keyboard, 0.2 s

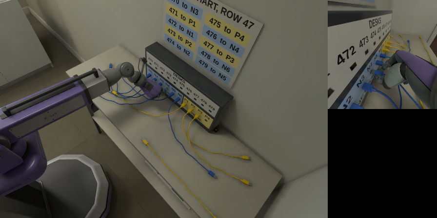R 34 791 655, 44 80 42, 69 0 -72, 0, tips 17 37 121, 17 61 122, 7 33 70, -8 28 65, -17 31 57. Base. Camera 873, 4 82 56, 100 -5 0

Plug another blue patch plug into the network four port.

> d3 w4
